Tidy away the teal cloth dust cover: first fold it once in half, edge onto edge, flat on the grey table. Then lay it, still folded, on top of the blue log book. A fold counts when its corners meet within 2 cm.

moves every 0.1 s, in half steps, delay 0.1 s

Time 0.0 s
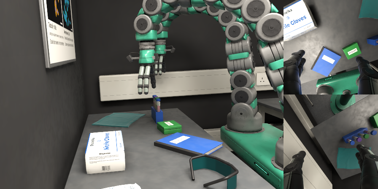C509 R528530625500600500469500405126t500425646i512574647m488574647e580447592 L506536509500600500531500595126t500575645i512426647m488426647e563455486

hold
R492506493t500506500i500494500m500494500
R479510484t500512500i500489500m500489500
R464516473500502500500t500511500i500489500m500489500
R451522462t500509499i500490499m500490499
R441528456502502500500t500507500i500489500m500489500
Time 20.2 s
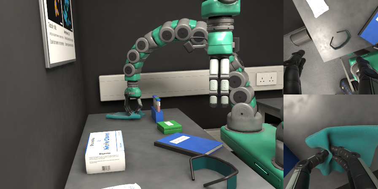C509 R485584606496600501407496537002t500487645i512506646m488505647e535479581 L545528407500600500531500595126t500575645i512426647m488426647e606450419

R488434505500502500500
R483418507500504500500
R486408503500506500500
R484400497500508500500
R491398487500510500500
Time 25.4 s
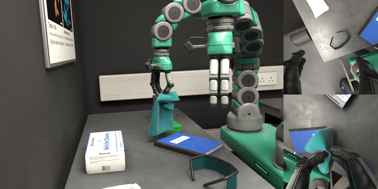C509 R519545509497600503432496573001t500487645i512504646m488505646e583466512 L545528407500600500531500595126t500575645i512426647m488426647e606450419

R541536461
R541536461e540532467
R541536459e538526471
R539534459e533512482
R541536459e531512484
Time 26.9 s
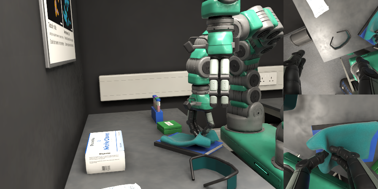C509 R549577479499600503432497573001t500487645i512504646m488505646e604481495 L545528407500600500531500595126t500575645i512426647m488426647e606450419

R496520506
R498510502
hold
hold
hold
R500500500
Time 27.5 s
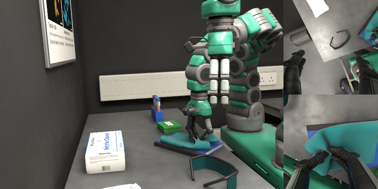C509 R548581480498600503432497573000t500487645i512504646m488505646e603483494 L545528407500600500531500595126t500575645i512426647m488426647e606450419

hold
hold
hold
hold
R500500500
hold
hold
hold
R500500500
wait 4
R500504500t500509496i500495497m500494497
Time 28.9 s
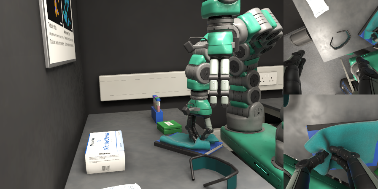C509 R548581480498600503432497573000t500487645i512504646m488505646e603482494 L545528407500600500531500595126t500575645i512426647m488426647e606450419

R500508500t500501498i500505499m500504499
Rt500493500i500514500m500514500
Rt500491501i500516501m500516501
R500504500t500490502i500515501m500515501
Rt500491502i500511501m500510501
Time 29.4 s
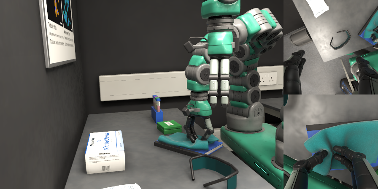C509 R548582480498600503432497573017t500483644i512517646m488517646e603483494 L545528407500600500531500595126t500575645i512426647m488426647e606450419

Rt500492502i500508501m500507500
Rt500492502
Rt500498501i500501500m500500499
Rt500505499i500494499m500494499
Rt500511497i500490498m500490498
R500506500t500512496i500489497m500489498
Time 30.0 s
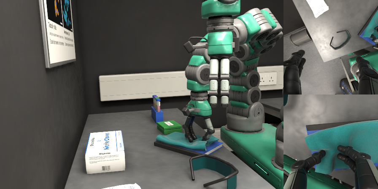C509 R548581480498600503432497573027t500479645i512524646m488523646e603483494 L545528407500600500531500595126t500575645i512426647m488426647e606450419

Ri500492498
Rt500502500i500497500m500496500
Rt500498502i500500501m500500501
Rt500497502i500501501m500501501
Rt500492503i500505501m500505501
R500504498t500484503i500512501m500512501
Rt500479503i500516501m500517501
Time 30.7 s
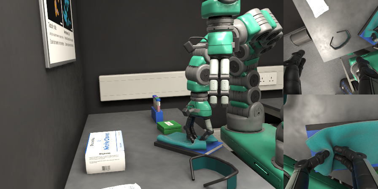C509 R548582480498600503432497573010t500488643i512516645m488515645e603483494 L545528407500600500531500595126t500575645i512426647m488426647e606450419

Rt500480502i500515501m500516501
Rt500481502i500512501m500513501
Rt500484502i500509501m500509501
R500504498t500486501i500507500m500507500
Rt500487502i500506500
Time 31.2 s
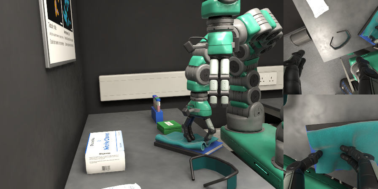C509 R548582480499600503432497573045t500470644i512532646m488533647e603483494 L545528407500600500531500595126t500575645i512426647m488426647e606450419

R500500500t500488502m500503500
R500494500t500501501i500498500m500498500
R500482498t500510499i500492499m500492499
R500468498t500518497i500487499m500488499
R500452500m500490499
